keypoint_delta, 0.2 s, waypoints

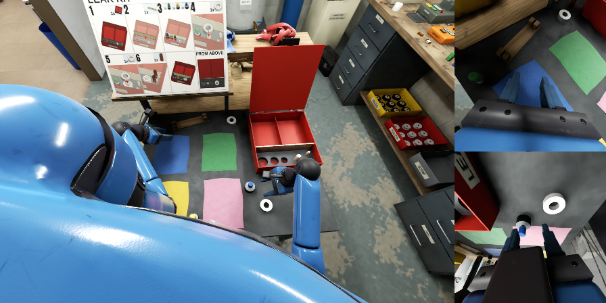R 157 731 252, -40 91 7, 17 15 -97, 48. L -283 715 501, 44 76 48, 74 0 -67, 42. Base. Head 26 60. Camera 825, 0 87 50, 100 0 0

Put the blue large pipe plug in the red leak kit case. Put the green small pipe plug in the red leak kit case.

R485500515495501494486493492 L465505527496501506493500502 B500500500 E499500
